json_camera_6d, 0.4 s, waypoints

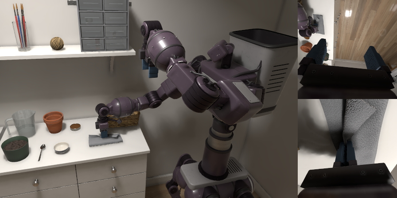R -281 229 1451, 0 93 36, 27 35 -90, 4. L 4 -124 1004, -4 89 45, 27 44 -85, 94. Camera 1686, 4 -89 -45
{"right": {"position": [-0.281, 0.229, 1.451], "rotation": [0.962, -0.095, 0.257, 0.274, 0.346, -0.898], "gripper": 0.004}, "left": {"position": [0.004, -0.124, 1.004], "rotation": [0.962, -0.089, 0.260, 0.272, 0.443, -0.854], "gripper": 0.094}}

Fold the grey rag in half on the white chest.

{"right": {"position": [-0.281, 0.228, 1.451], "rotation": [0.962, -0.095, 0.257, 0.274, 0.346, -0.898], "gripper": 0.034}, "left": {"position": [0.003, -0.124, 1.004], "rotation": [0.962, -0.088, 0.260, 0.272, 0.443, -0.854], "gripper": 0.094}}
